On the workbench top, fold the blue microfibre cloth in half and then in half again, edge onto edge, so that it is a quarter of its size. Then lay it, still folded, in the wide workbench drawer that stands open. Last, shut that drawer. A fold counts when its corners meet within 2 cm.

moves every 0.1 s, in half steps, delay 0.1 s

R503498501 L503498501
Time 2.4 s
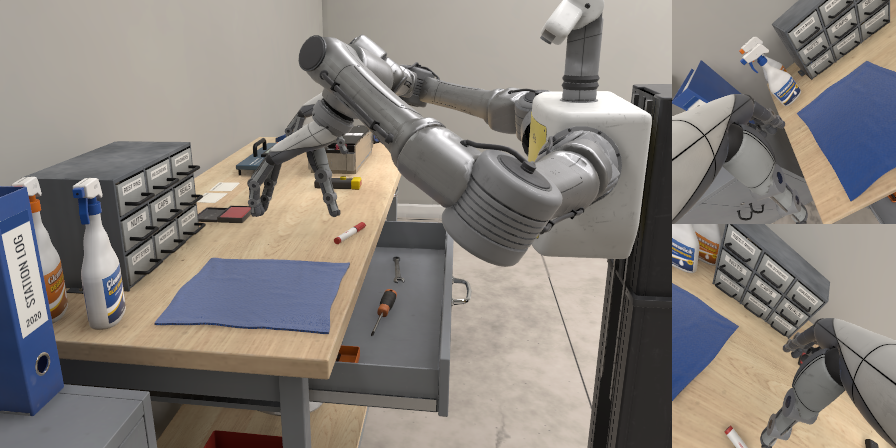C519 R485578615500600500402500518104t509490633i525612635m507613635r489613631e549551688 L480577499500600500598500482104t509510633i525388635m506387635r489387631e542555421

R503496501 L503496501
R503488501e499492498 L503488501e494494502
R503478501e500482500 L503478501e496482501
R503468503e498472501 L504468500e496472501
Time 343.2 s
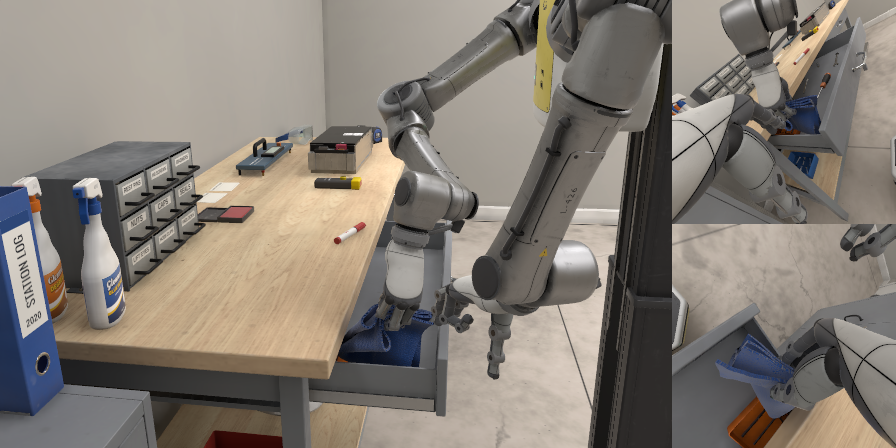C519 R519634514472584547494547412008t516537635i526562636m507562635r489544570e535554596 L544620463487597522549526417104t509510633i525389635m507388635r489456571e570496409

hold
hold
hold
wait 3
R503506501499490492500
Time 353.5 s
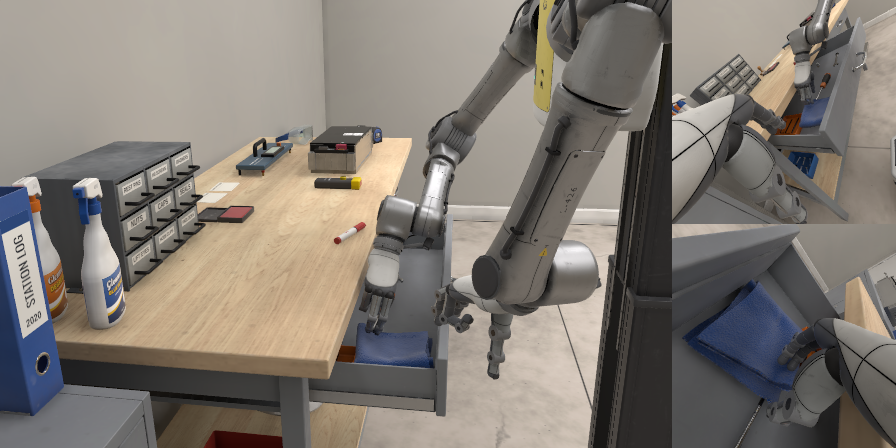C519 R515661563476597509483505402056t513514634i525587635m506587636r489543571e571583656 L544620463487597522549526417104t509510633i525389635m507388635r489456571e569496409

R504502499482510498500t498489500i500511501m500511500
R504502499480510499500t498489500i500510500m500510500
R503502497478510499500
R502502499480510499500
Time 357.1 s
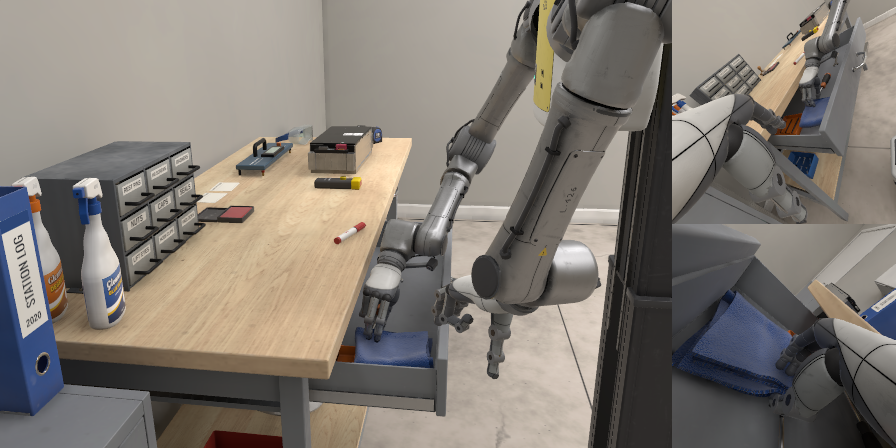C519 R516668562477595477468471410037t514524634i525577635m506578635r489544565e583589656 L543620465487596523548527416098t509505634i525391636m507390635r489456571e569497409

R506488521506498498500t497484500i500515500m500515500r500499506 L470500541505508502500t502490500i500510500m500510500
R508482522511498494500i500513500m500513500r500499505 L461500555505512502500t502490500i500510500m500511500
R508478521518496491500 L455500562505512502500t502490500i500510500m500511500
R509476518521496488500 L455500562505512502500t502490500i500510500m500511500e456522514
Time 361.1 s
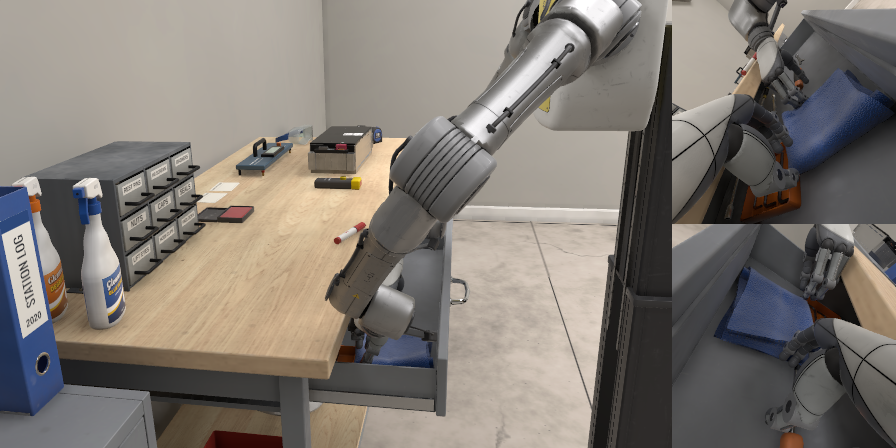C519 R523669577500600504455503411067t512509634i525593635m507593635r489543571e581585663 L507661528476593527500527404030t515472634i525426635m507426635r489457572e530549444

L498512505503502501500
L498516507503502501500
Ri500500501 L502516510r501500500
R503500501 L503510514r501500499
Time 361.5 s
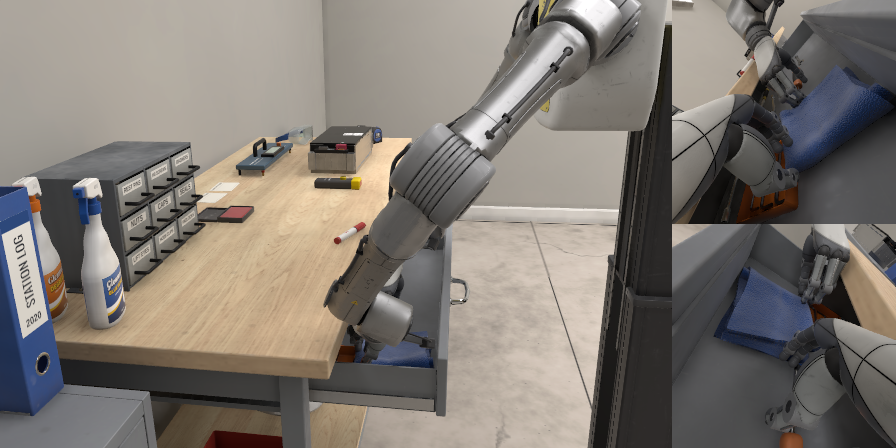C519 R523669577500600504455503411067t512509634i525593635m507593635r489543571e581585663 L507664530476593529498529404030t515472634i525426635m507426635r489456572e530553446

L506502515
L506498515
L505496513
Ri501499499 L503494514
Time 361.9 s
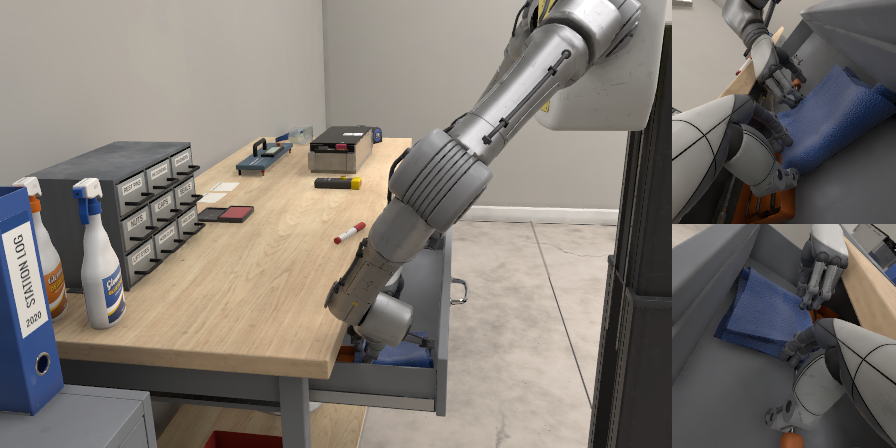C519 R523669577500600504455503411067t512509634i525593636m507593635r489543571e581585663 L507665533476593529499529404030t515472634i525426635m507426635r490457571e530554448

L504492516
L506494515
L504494516
L503496514r499500500
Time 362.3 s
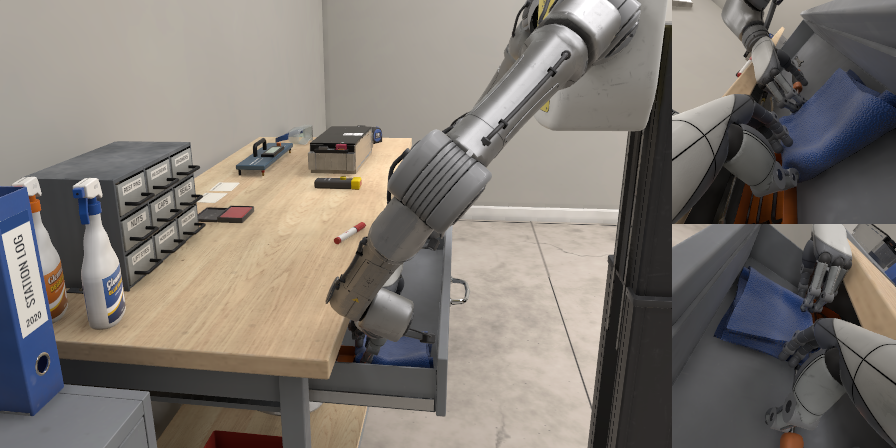C519 R523669577500600504455503411067t512509634i526592635m507593635r489543571e581585663 L508664535476593529499529404030t515472634i525426635m507426635r490457571e529554448

L503496514
Ri500500501 L502498512
L504498511r500500501
hold
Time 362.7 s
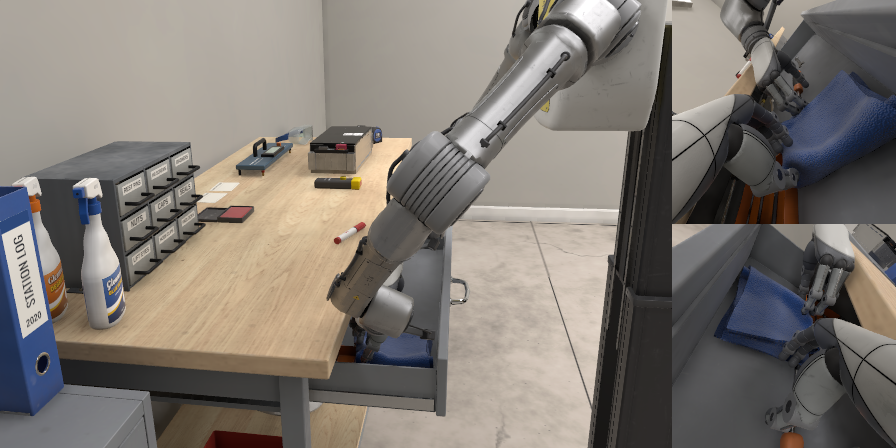C519 R523669577500600504455503411067t512509634i526592636m507593635r489543571e581585663 L508664538476593529499529404030t515472634i525426635m507426635r489457571e529555449

hold
hold
R503490501t501504500i500498499m500497500 L500498500504500499500
R503480501t501508500i500495499m500493500 L502498499508500499500
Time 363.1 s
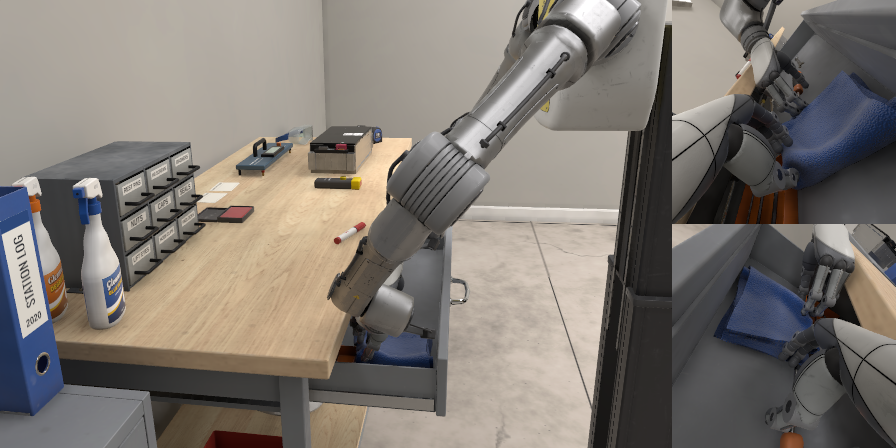C519 R523669577500600504455503411066t512510634i526592636m507592635r489543571e581585663 L508664538476592530499530405030t515472634i525426635m507426635r489457572e529555449

R500470500t502511500i500491499m500490500 L501496497508500499500r501499500
R499464498499498503500t502511500i500490500m500489500 L501496497508500499500
R494468489496496506500t502510500i500489500m500489500 L500498500510500498500
R490476480492492512500t500499500i500500501m501500500 L499498498510500498500e498502505
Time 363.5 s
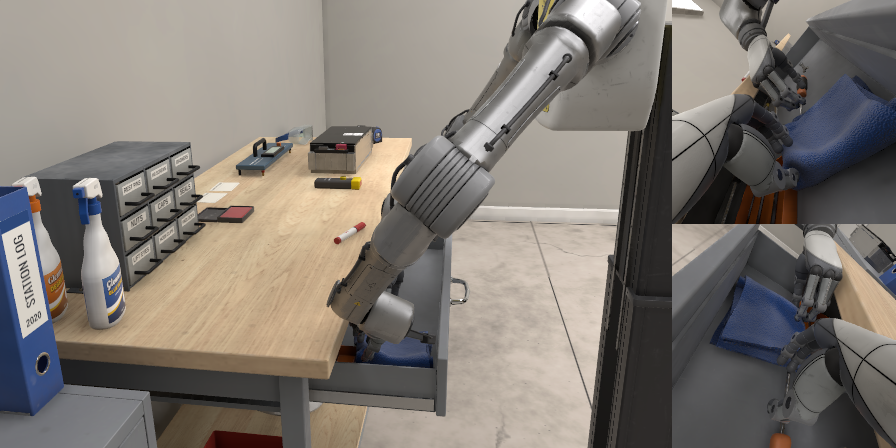C519 R522662575497600502457500410038t514524634i526579635m506578635r489543571e580583665 L509663538477590537499538407030t515472634i525426635m507426635r490456572e531557449

R486486473489490517500t500504500i499498500m500498499r500500499 L499496496510500498500
R483494472487488518500t500498500i500499500m500499500r500500501 L499496498510500498500
R482498470487488518500t500503500i500494500m500495500 Lr500501500
R481498471488488519500t500503500r500500501 L500498500
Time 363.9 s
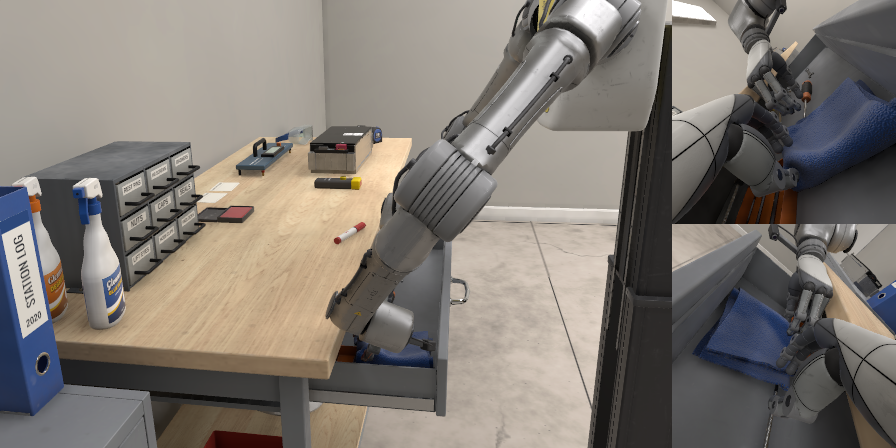C519 R518660569486599494464489407038t514523634i526578635m507577635r489543572e580584663 L508663538477588541499542409030t515472634i525426635m507426635r490456572e532558449

R483500472490488519500i500496500m500497500 Lr499501499
R485504471489490517500t500501500m500499500
R485512471492492514500t500509499i499495499m500495499r500501498
R488520474497494510500t501516496i499491498m500492497r500500497
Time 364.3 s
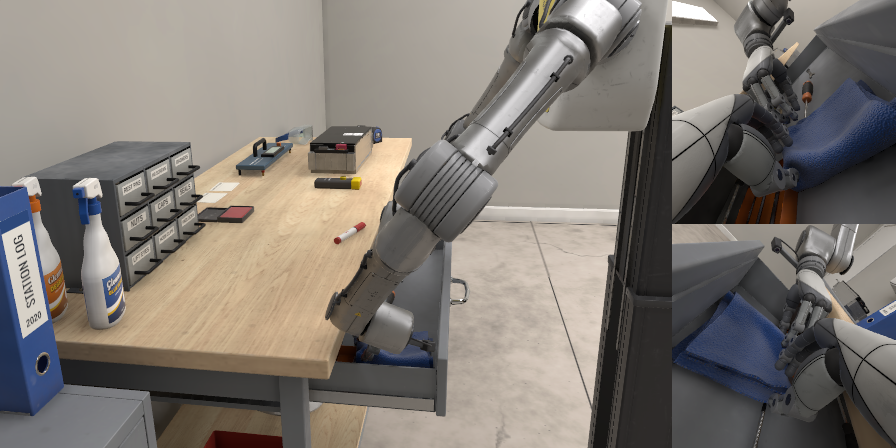C519 R514662562474595485474478406026t515530633i525572635m507572635r489543570e580586659 L508663538477588541499542409030t515472634i525426635m507426635r489457571e532558449

R494520483t501517496i499491498m500491497r500500497 Lr500499500
R499518492501500502500t499494501i501504501m500504501r500500502
R502514499r500500503 Lr501499501
R503510501
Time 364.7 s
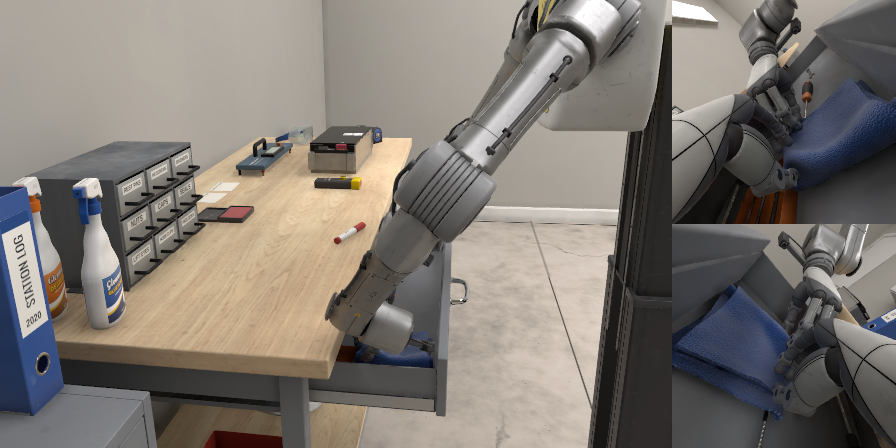C519 R513666560473595485475478406024t516532633i526572635m507572634r489543571e580588655 L508663537477588541499542409030t515472634i525426635m507426635r489456571e532558449

R503506503i500502500m500502501
R503502501
hold
hold
hold
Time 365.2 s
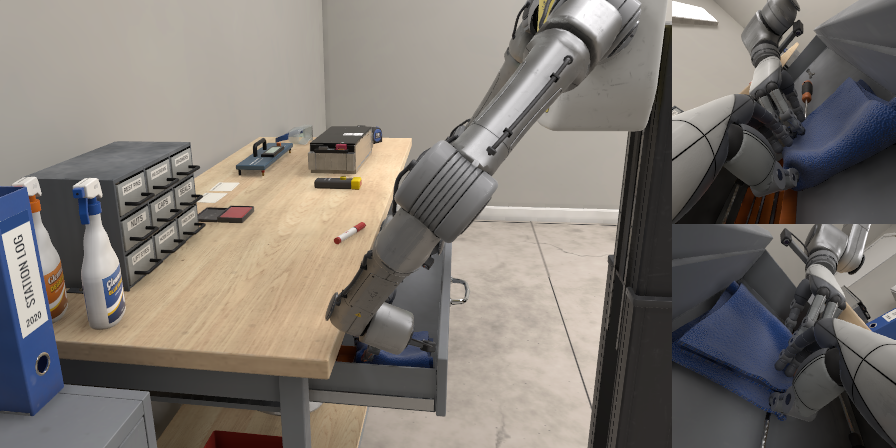C519 R513667560473595485475478406030t515527634i526574635m507574635r489543572e580589655 L508663538477588541499542409030t515472634i525426635m507426635r489457571e532558449

hold
Lr500501500
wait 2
Rt500503500i500497500m500496500
R502500499t501504500i500496500m500495500
R501500497i500496500m500495500
R500500496t501503500i500496500m500495500 Lr500499500
R500498496t500503500i500495500m500495500
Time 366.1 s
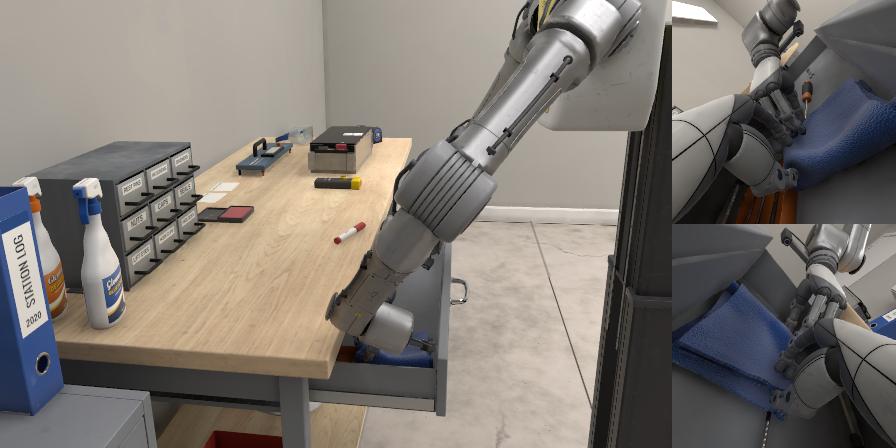C519 R513667560473595485475478406022t515531634i526570635m507569635r489543572e580589654 L508663538477588541499542409030t515472634i525426635m507426635r489457571e532558449

R500498494m500495500
Rt500503501i500495500m500495500
R501496497t500503501i500495500m500495500
Rt501504500i500495500m500495500
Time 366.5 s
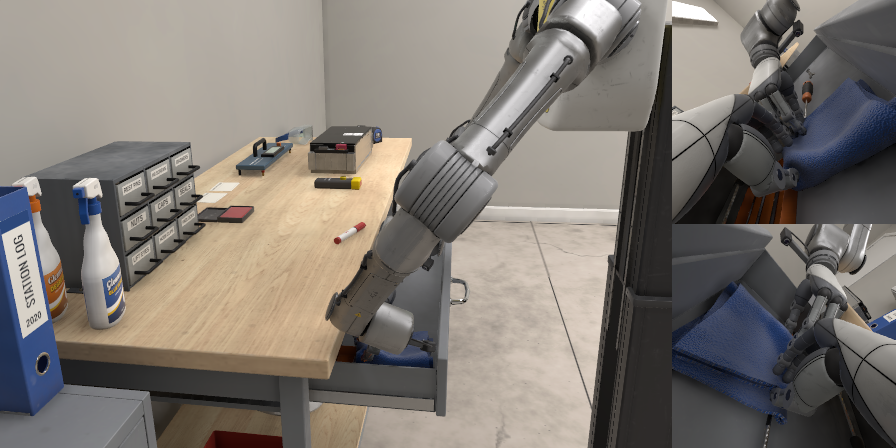C519 R512667559473595485475478406013t516534635i526564636m507562636r489543572e579589653 L508663538477588541499542409030t515472634i525426635m507426635r489456571e532558449

R502496499t501506500i500494500m500494500
Rt501507500i500494500m500494500
R501496502i500494500m500494500
Rt501507499i499493499m500493499
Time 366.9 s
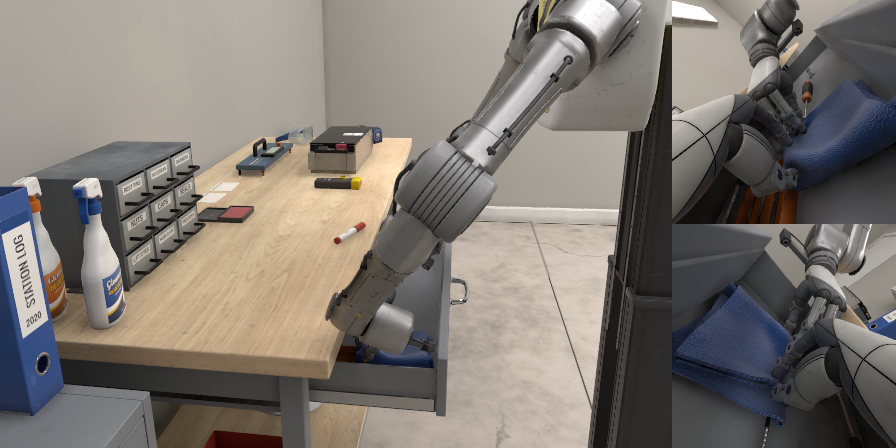C519 R512666558473595485475478406004t516538635i526559636m507557637r489543572e579589653 L508663537477588541499542409030t515472634i525426635m507426635r489456571e532558449

Rt501508499i499492499 Lr499500501
Rt501505498i499495498m499497498
Rt502513496i498493497m499493496r500500499
R503496503t502520494i497491497m498490495r500500497
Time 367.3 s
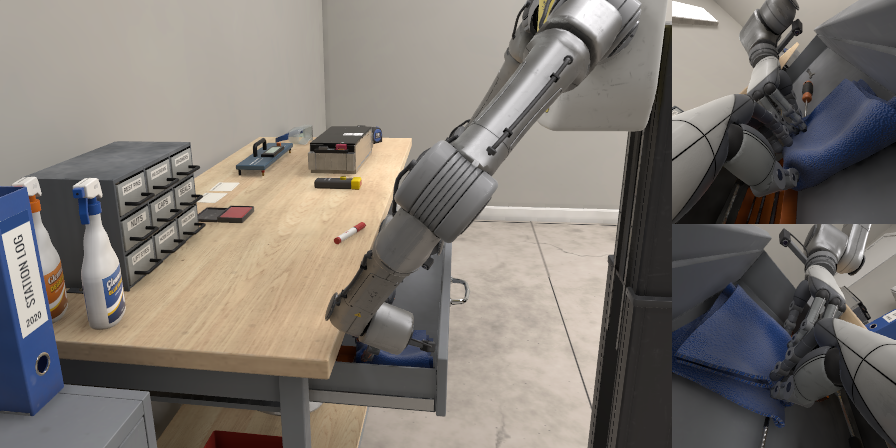C519 R512666559473595485475478406001t516537636i526554635m507555636r489543572e579589653 L508663537477588542499542409030t515472634i525426635m507426635r488457572e532558449

R504492505t503525492i497491496m499488494
R505490509t503524492r500500497 Lr501500500
R507492512t503523492i497490496r500500497
R508496516t503523492r500500497
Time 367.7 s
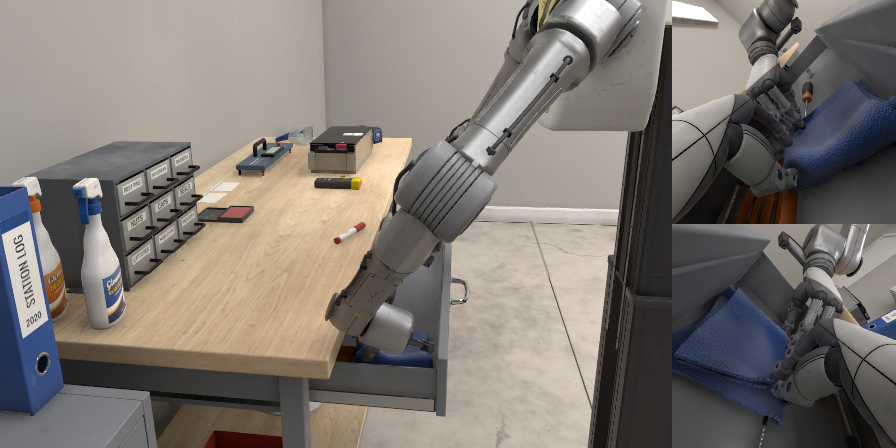C519 R513665560473595485475478406000t517539636i526555636m509554636r489543568e580588655 L508663538477588542499542409030t515472634i525426635m507426635r489457572e532558449

R509498518t503523492r500500497
R510500515t503523492r500501497
R510500515t503523492r500501497
R508500516t503523492r500501497
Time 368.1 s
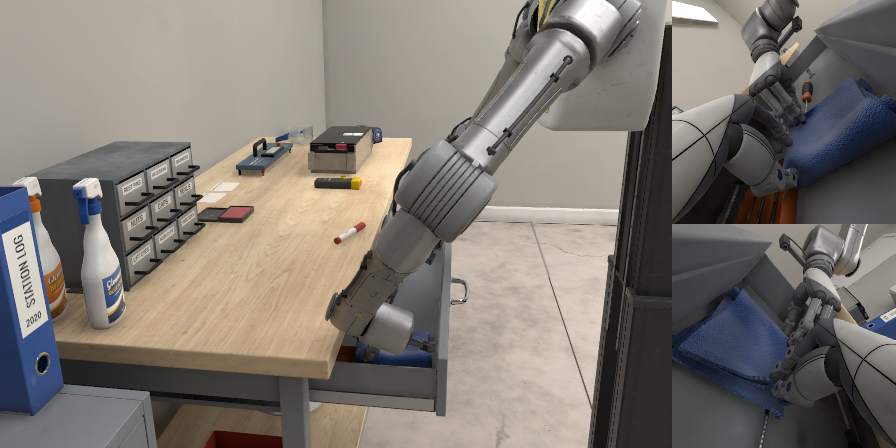C519 R515665563473595485475478406000t517539636i526555636m509554636r489544564e582588658 L508663538477588542499542409030t515472634i525426635m507426635r489457572e532558449

R507500514t503523492r500501497 Lr500500499
Rt503523492
Rt503523492r500501499
Rt503523492r500502499
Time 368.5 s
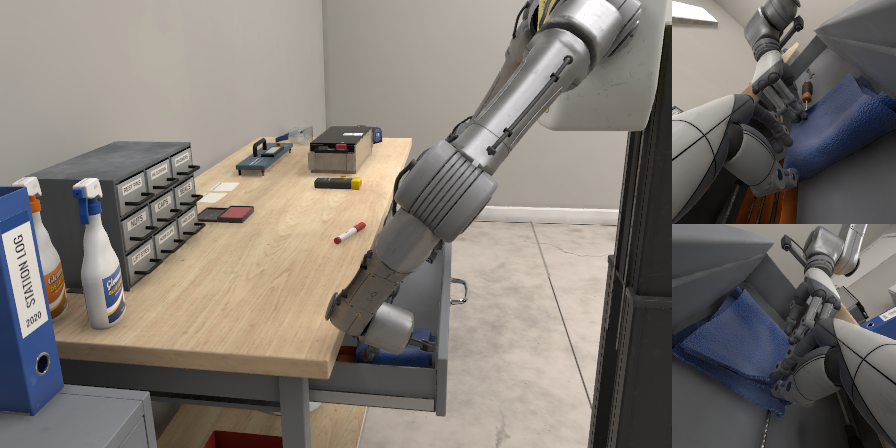C519 R515665565473595485475478406000t517539636i526555636m509554636r489547560e582587659 L508663538477588541499542409030t515472634i525426635m507426635r489457571e532558449

Rt503523492
Rt503523492 L500496500
Rt503523492 L501486502r500500501
Rt503523492 L503476503499500498500
Rt503523492 L512468508492504496500
Rt503523492 L522468513483506496500
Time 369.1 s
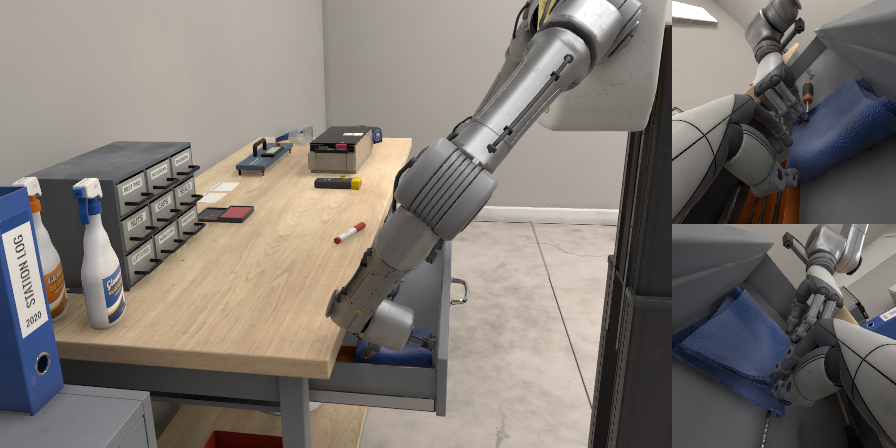C519 R515665565473595485475478406000t517539636i526555636m509554636r489547560e582587659 L510659538478589540498540409030t515472634i525426635m507426635r489457571e530554447

Rt503523492 L534480517476510494500r501499501
Rt503523492 L544496522474512493500
Rt503523492 L547502523472512493500
Rt503523492 L549504522469512492500r499500499
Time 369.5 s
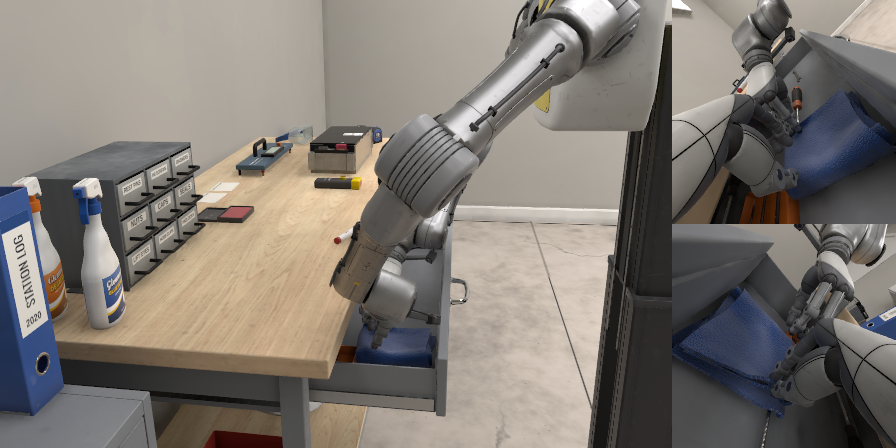C519 R515665565473595485475478406000t517539636i526555636m509554636r489547560e582587659 L516658541484595527493526404030t515472634i525426635m507426635r490456572e522548452

R503498501t503523492 L547504519469512492500
Rt503523492 L546506519472512493500
Rt503523492 L539516518474510495500
Rt503523492 L531526514479508495500
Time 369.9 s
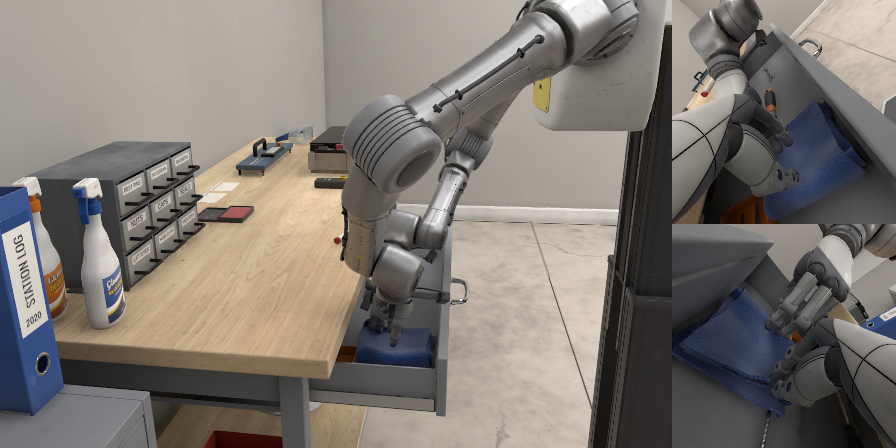C519 R515665565473595485475478406000t517539636i526555636m509554636r489547560e582587659 L526661544490599506485505401030t515472634i525426635m507426635r489456571e513544465

Rt503523492 L517528506
Rt503523492 L508522504
Rt503523492 L504518500
Rt503523492 L502514499
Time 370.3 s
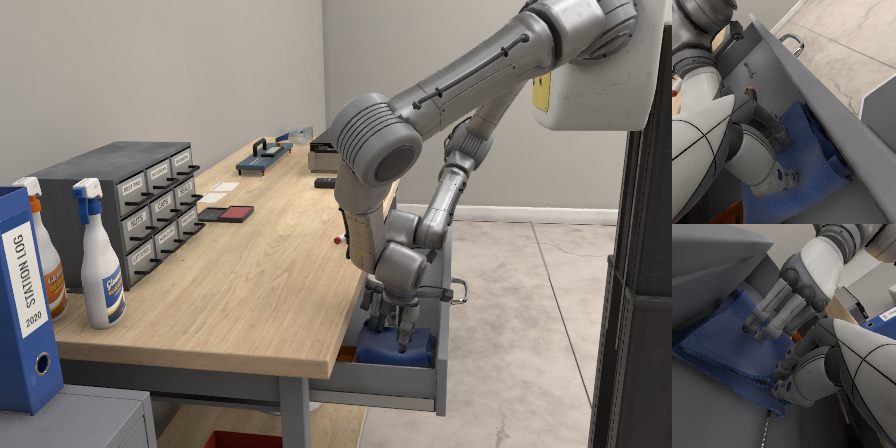C519 R515665565473595485475478406000t517539636i526555636m509554636r489547560e582587659 L528665545491600501484500401030t515472634i525426635m507426635r489456571e511546472

Rt503523492 L502508499
Rt503523492
R501498504t503523492
R502498506t503523492
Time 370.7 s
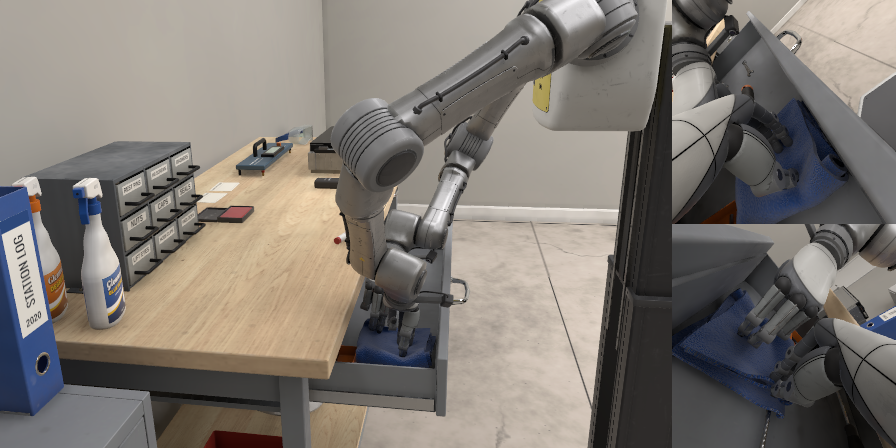C519 R515665565473595485475478406000t517539636i526555636m509554636r489547560e582587660 L529667545491600502484500401030t515472634i525426635m507426635r489456571e511547472

R503498507t503523492 Li501501500
R505500509t503523492
R506500511t503523492
R504500511t503523492 Lt500500501
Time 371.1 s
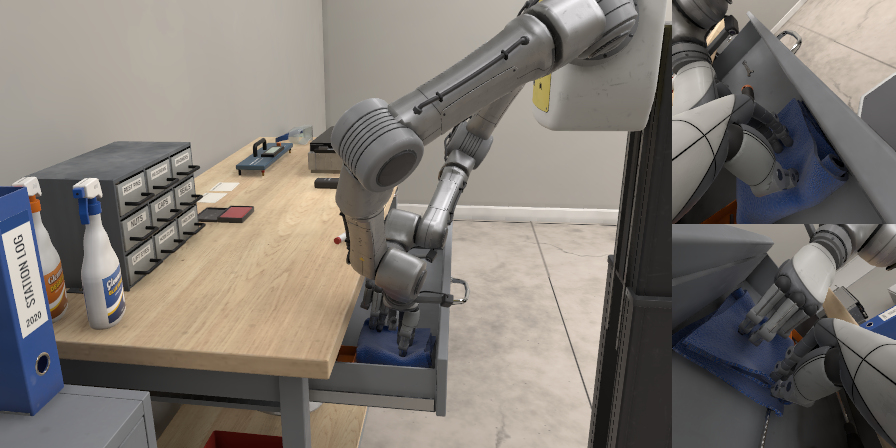C519 R516665567473595485475478406000t517539636i526555636m509554636r489547560e583587661 L529667545491600502484500401030t515472634i526427635m507426635r489456571e511547472

R503500509t503523492
R503500507t503523492
Rt503523492 Lm501501500
Rt503523492
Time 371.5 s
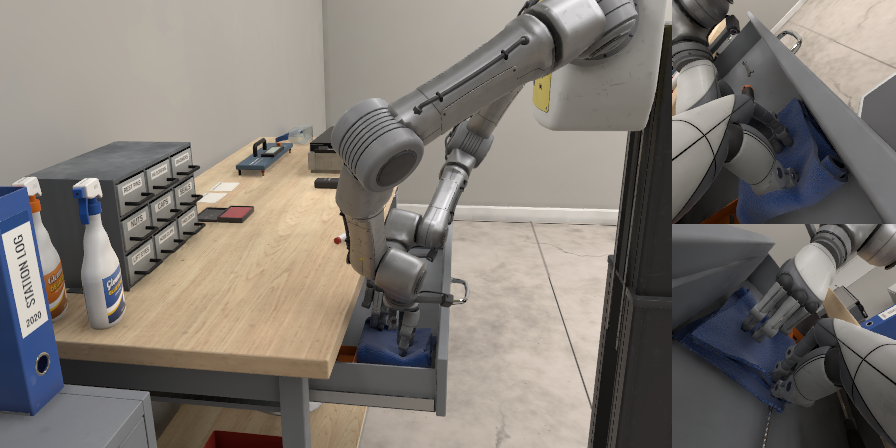C519 R516665568473595485475478406000t517539636i526555636m509554636r489547560e583586662 L529667545491600502484500401029t515472635i526427635m507426635r489456571e511547472

Rt503523492 Li500500501
Rt503523492
Rt503523492
R501500504t501514495i499497499m498497497r500499502 Li499500500
R502500506t499498498i500511501m498511499r500497507 Lm499500501
R505500507t498487498i500515499m499518499r500498506 Lt500501499
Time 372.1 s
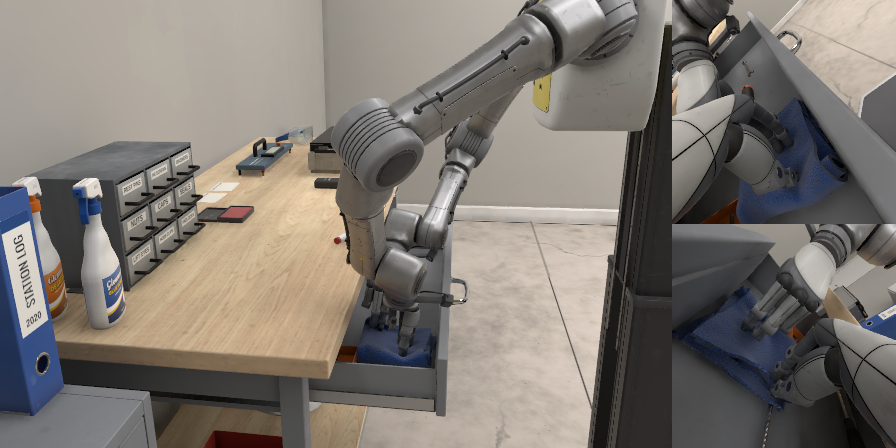C519 R516666569473595485475478406001t517540635i526558637m508557636r489545562e583586662 L529667545491600502484500401029t515472635i525427636m507427635r489456571e511547472

R505500507t497483499i500519500m499518499r500497508 Li500499499
R505502507i500516499m499515500r500499506
R503502507t499494500i499508499m499507500 Lt500501500m500499500
R503500507i499502499 Lm500499499
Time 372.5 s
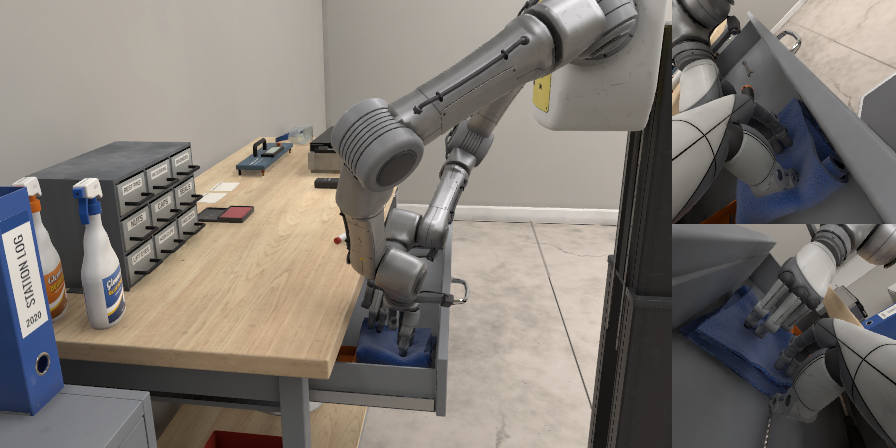C519 R517666570473595485475478406036t514524634i526577636m507577635r489543571e584586663 L529667545491600502484500401030t515472634i525426635m507427636r489456571e511547472

R503498507
R504498505
R504500505 Li500499500
R505500507 Lt500495499i500501500m500503499r500500499
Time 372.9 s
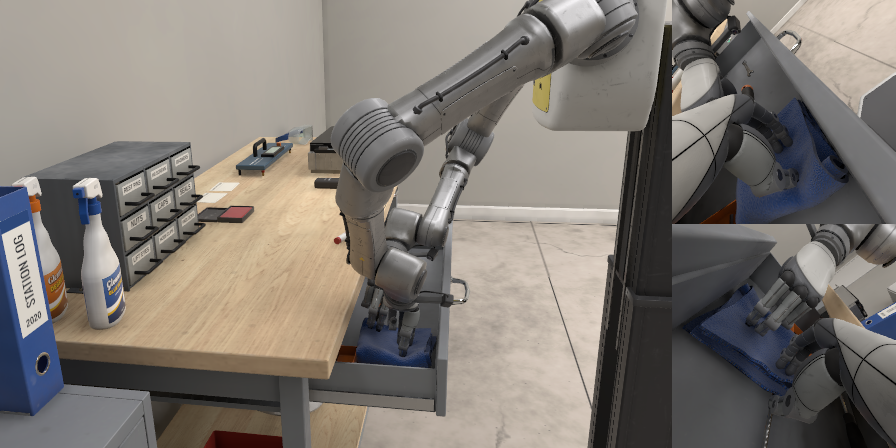C519 R517666572473595485475478406037t514524634i525577635m507577635r489543571e584585664 L529667545491600502484500401030t515473634i525426635m507426635r489456571e511547472

R505500507 Lt501490498i500504499m500505499r500500497
R505498509 Lt501487497i500506499m500506498
R504498511 Lt500490498r500500497
R504498511 Lt499497500i500502500m500502500r500500497
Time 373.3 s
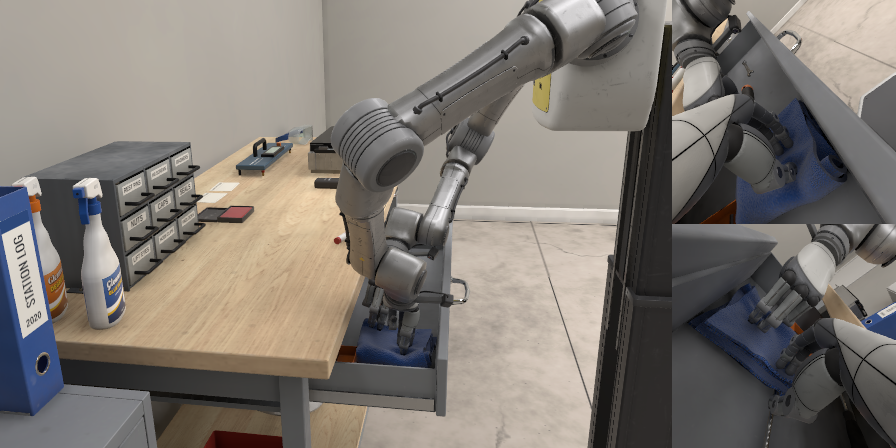C519 R517666574473595485475478406037t514524634i525577635m507577635r489543571e585585666 L529667545491600502484500401014t517461632i525431634m507432633r489456568e511547472

R504496511 Lt499502501m500500501r500500497
R503490509 Lt499504501r500499497
R505484507 Lt499504501m500500501
R503478503 L502494499t499504501i500499501
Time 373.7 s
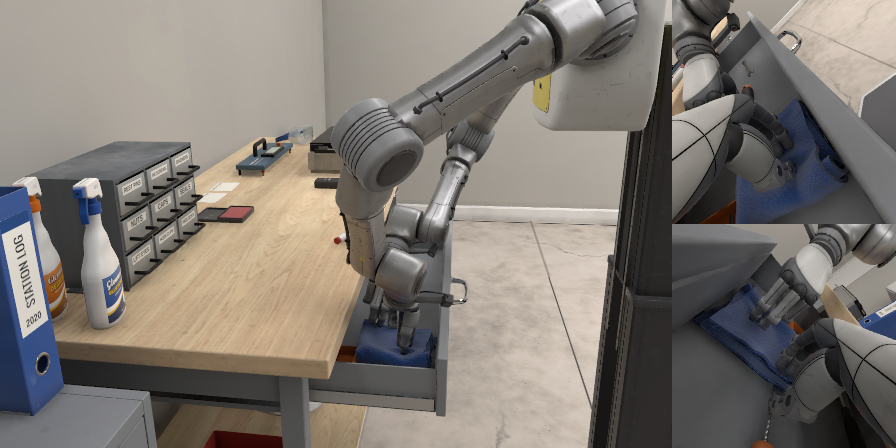C519 R518665575473595485475478406037t514524634i525577635m507577635r489543571e585583668 L529667545491600502484500401016t516464633i525431634m507432634r489455564e511547472

R503474501 L502486499m500499501r500500501
R506468500500498496500 L502478499r500500502
R513464500501496491500 L499472498r500501503
R519466499503492486500 L497466491504498500500t499504501i500499500m500497500r500501506
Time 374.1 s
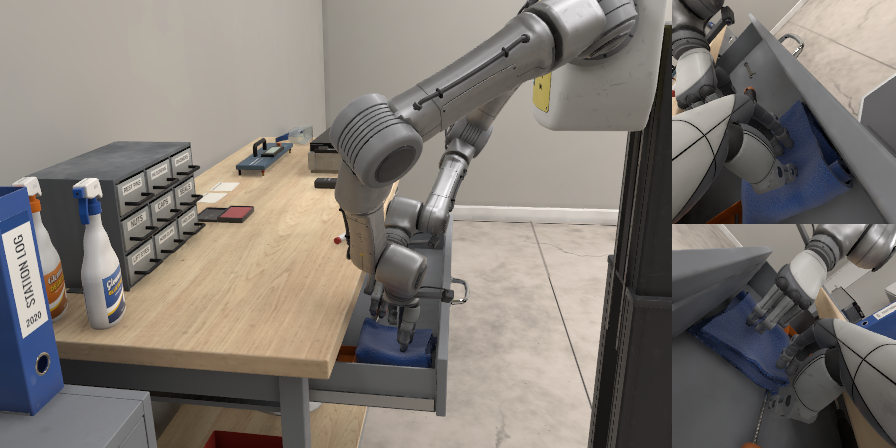C519 R519658576476596485476479405037t514524634i525577635m507577635r489543571e583580672 L528663545491600502484500401020t516467633i525430635m507431635r489456566e511544471

R523468498506490481500 L490464480510496498500t499506501i500497500m500495500
R523474498506490481500 L484470468516496496500
R519480499504492483500 L481476460520494497500
R513488500 L480480458520492497500i500499500
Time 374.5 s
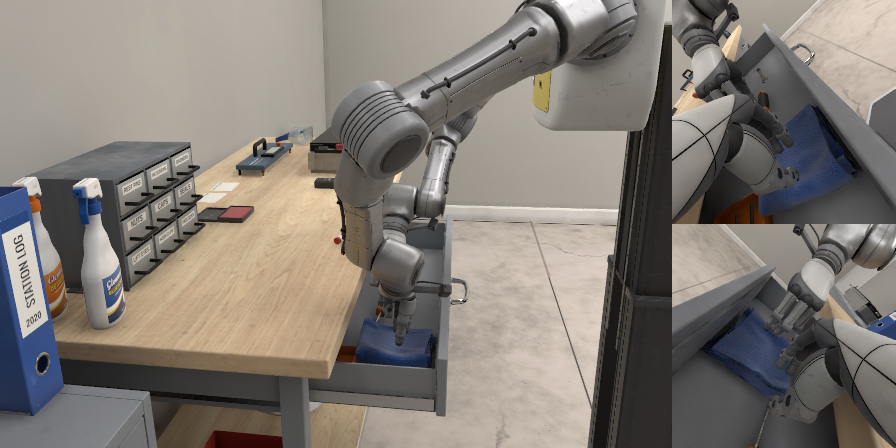C519 R524653576489599488480486403037t514524634i525577635m507577635r489543571e572571675 L525656538493599513488512401029t515472634i525427635m507426635r489456571e513540460

L481482460521492499500
R504500500499500498500 L483484466518494497500
L488488473515496499500
L493494486
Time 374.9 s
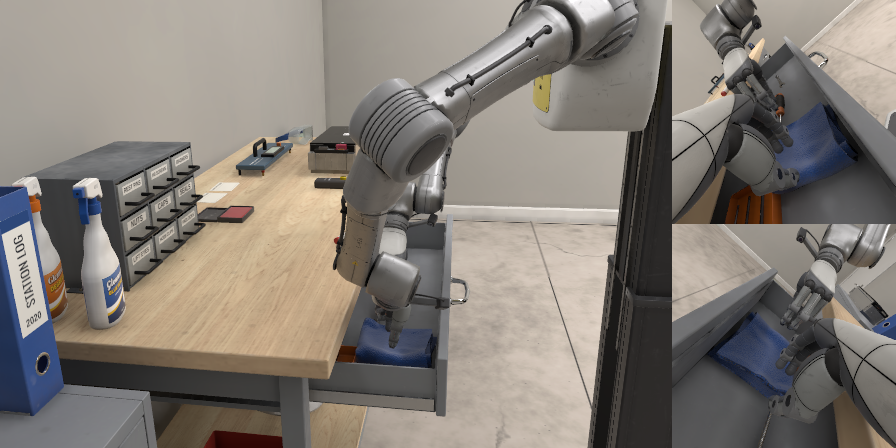C519 R525653576490599488480486403037t514524634i525577635m507577635r489543571e571570676 L521653533493597524492523403030t515472634i525427635m507426635r489456571e519538450

L499498496
hold
hold
R502480499t500498500i500502500m500502500 L502478499t500501500i500498500m500499500
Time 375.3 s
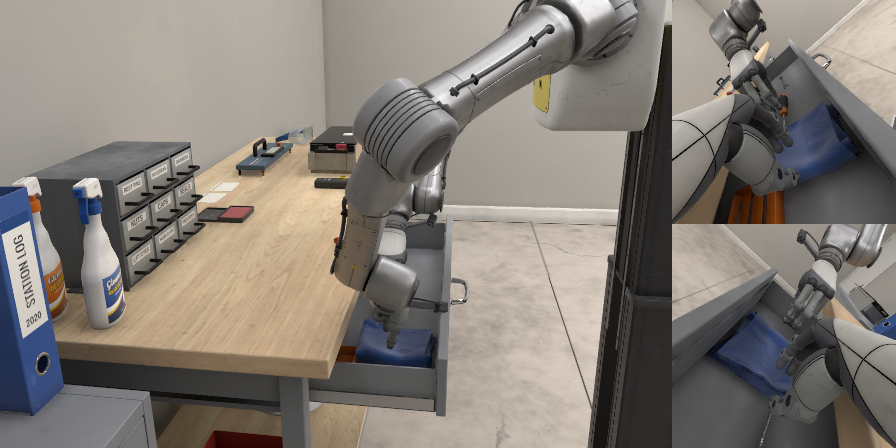C519 R524653576490599488480486403037t514524634i525577635m507577635r489543571e571569676 L521653532493597525492524403030t515472634i525427635m507426635r489456571e519538450

R503460501t499495500i500506500m500506500 L502456499t499505500i500495500m500495500
R503440509502500499500t499491500i500509500m500509500 L503430497500498500500t499508500i500492500m500492500
R504428518504500499500t498489500i500511500m500511500 L507414491502496499500t498510499i500490500m500489500
R506426534505500496500t498489500i500511500m500511500 L512410474503492497500t498511499i500489500m500489500
